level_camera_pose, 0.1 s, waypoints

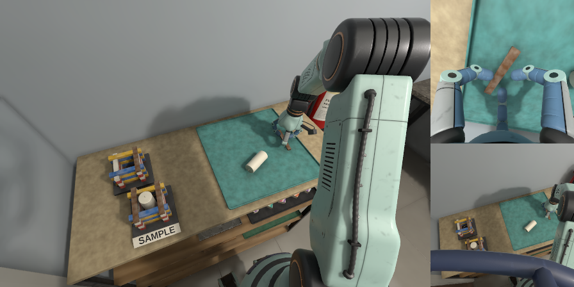R 289 620 533, 0 100 0, -98 0 -19, 34, tips 0 -25 133, 22 12 133, -21 12 132. Base. Head -22 51. Camera 1533, 0 77 63, 100 0 0
R572655383500600500402500481034t500500500i500500500m500500500 B500500500 E500500

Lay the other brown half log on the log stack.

R572659383500600500402500479034t500500499i500501500 E504495
